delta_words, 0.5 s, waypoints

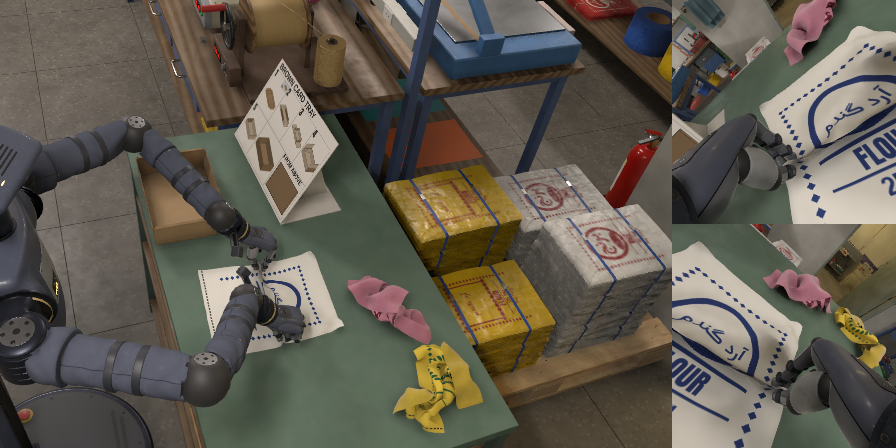R 30 1414 979, 0 100 0, 95 0 33, 0, tips 14 35 125, 23 47 125, 7 50 126, -10 40 64, -21 39 58. L -44 1414 1199, 0 100 0, -95 0 -31, 0, tips 14 -35 125, 24 -50 126, 6 -50 126, -10 -41 65, -21 -39 59. Base. Camera 2270, 8 72 69, 99 -11 0

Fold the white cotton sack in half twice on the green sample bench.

R right 1 up 42 near 1 tipaway 0t504529489i497490495m499488493r500500494l501501495 L right 1 up 42 away 1 tipaway 0 close 1t503471489i497512495m498512493r500500494l501500496
